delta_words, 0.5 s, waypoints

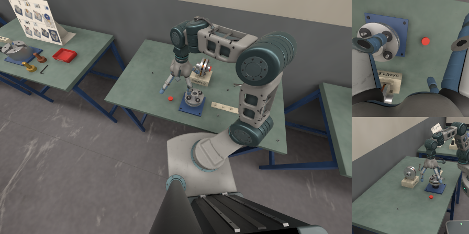R 26 526 452, 0 100 -1, -57 1 82, 136, tips 0 -77 157, 124 0 138, 0 78 158, -124 0 138. Base. Camera 684, 0 91 42, 100 0 0

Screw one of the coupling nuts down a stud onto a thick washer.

R left 83 down 40 away 95 ccw 12 close 42t500523500i499500500m500478500r500500500 B500500500
